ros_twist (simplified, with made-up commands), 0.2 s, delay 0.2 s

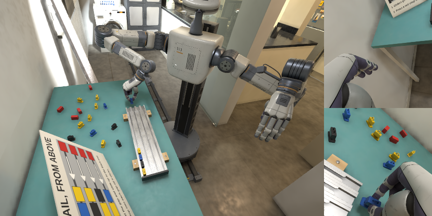R 418 -182 64, 1 0 -100, 76 -65 1, 1, tips 15 34 124, 16 56 125, 6 44 64, -10 42 57, -22 41 51. L 406 463 240, 0 0 -100, -100 0 0, 96, tips 15 12 123, 21 -106 124, 4 -106 125, -13 -107 122, -28 -104 102. Base. Camera 973 347 663, -66 -37 -66, -54 84 7

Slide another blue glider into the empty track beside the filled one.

right_twist: {linear: {x: -0.002, y: 0.000, z: -0.006}, angular: {x: 0.00, y: 0.00, z: 0.00}}
right_gripper: {position: 0.000}
right_thumb: {thumb_x: 0.000, thumb_y: 0.000, thumb_z: 0.000}
right_index: {index_x: 0.000, index_y: 0.000, index_z: 0.000}
right_middle: {middle_x: 0.000, middle_y: 0.000, middle_z: 0.000}
right_ring: {ring_x: 0.000, ring_y: 0.000, ring_z: 0.000}
right_little: {little_x: 0.000, little_y: 0.000, little_z: 0.000}
left_twist: {linear: {x: 0.000, y: 0.000, z: 0.000}, angular: {x: 0.00, y: 0.00, z: 0.00}}
left_gripper: {position: 0.096}
left_thumb: {thumb_x: 0.000, thumb_y: 0.000, thumb_z: 0.000}
left_index: {index_x: 0.000, index_y: 0.000, index_z: 0.000}
left_middle: {middle_x: 0.000, middle_y: 0.000, middle_z: 0.000}
left_ring: {ring_x: 0.000, ring_y: 0.000, ring_z: 0.000}
left_little: {little_x: 0.000, little_y: 0.000, little_z: 0.000}
cmd_vel: {linear: {x: 0.000, y: 0.000}, angular: {z: 0.00}}
